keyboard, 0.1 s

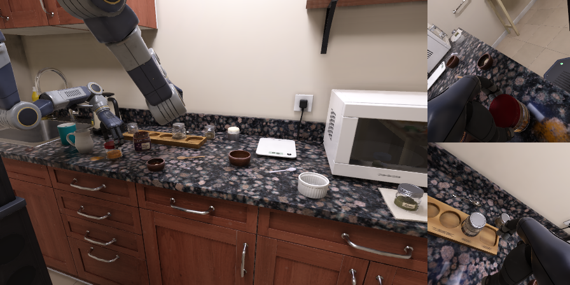R -191 216 1003, 1 100 -2, 53 1 85, 79, tips 15 -1 124, 23 94 126, 6 94 125, -10 40 66, -21 39 60. L -436 343 929, 1 100 1, -83 1 56, 57, tips 16 -9 125, 24 -82 125, 6 -81 125, -10 -42 56, -22 -42 51. Base. Camera 409, 0 35 94, 100 1 0

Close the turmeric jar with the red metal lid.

L> r1 e5 x15
